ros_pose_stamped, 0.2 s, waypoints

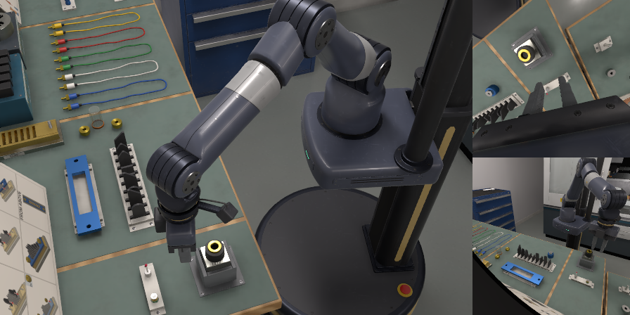R 471 423 172, 0 0 -100, -1 100 0, 29. Base. Camera 413 985 1054, -4 -66 -75, -100 7 0
pose: {position: {x: 0.4711, y: 0.4235, z: 0.1724}, orientation: {x: 0.005, y: -1.000, z: 0.002, w: 0.002}}
gripper: {position: 0.0287}
base: {forward: 0.0000, left: 0.0000, turn_left: 0.000}

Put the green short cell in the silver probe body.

pose: {position: {x: 0.5169, y: 0.4354, z: 0.1492}, orientation: {x: 0.005, y: -1.000, z: 0.000, w: -0.002}}
